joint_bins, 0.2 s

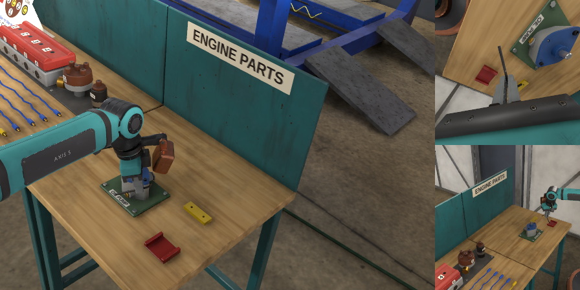R joints -34 -13 109 -7 75 51, 488 255 142, 20 -2 -98, 27 96 4, 5. Camera 267 -564 930, 37 71 -60, 91 -39 11

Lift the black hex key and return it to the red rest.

149 118 143 150 103 144 0
